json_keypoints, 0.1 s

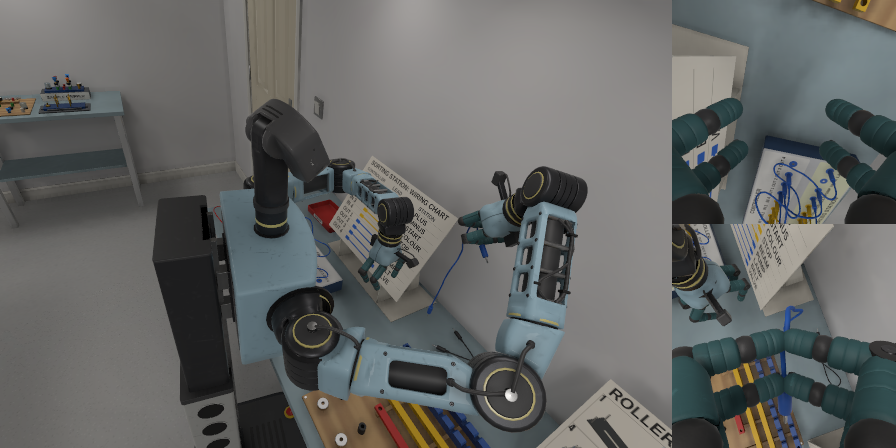R 475 -98 436, 9 56 -82, 99 -17 0, 0, tips 19 -5 109, 19 6 109, -19 6 108, -19 -7 108. L 355 41 201, 0 0 -100, -90 -43 0, 56, tips 19 36 119, 19 -36 119, -19 -36 119, -19 37 119. Base. Camera -44 -548 862, 32 75 -58, 94 -33 9
{"right": {"points": [464.0, -165.5, 534.9, 465.5, -96.7, 436.1, 485.2, -100.0, 436.1], "thumb": [18.6, -5.3, 109.1], "index": [18.6, 6.0, 109.4], "middle": [-18.6, 6.4, 108.5], "ring": [-18.6, -6.5, 108.2]}, "left": {"points": [355.2, 41.3, 320.9, 320.5, 24.8, 201.0, 389.7, 57.5, 200.9], "thumb": [18.6, 36.3, 119.0], "index": [18.6, -36.4, 119.2], "middle": [-18.6, -36.3, 119.0], "ring": [-18.6, 36.5, 119.2]}, "base": [0.0, 0.0, 0.000]}

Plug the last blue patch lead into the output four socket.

{"right": {"points": [462.9, -166.4, 535.1, 464.3, -97.4, 436.4, 484.1, -100.7, 436.5], "thumb": [18.6, 2.0, 103.6], "index": [18.6, -4.3, 101.0], "middle": [-18.6, -1.8, 102.0], "ring": [-18.6, 1.7, 101.9]}, "left": {"points": [354.2, 40.5, 321.2, 319.6, 24.2, 201.2, 388.9, 57.0, 201.3], "thumb": [18.6, 36.4, 119.0], "index": [18.6, -36.6, 119.2], "middle": [-18.6, -36.6, 119.1], "ring": [-18.6, 36.8, 119.2]}, "base": [-21.6, -27.6, 0.085]}
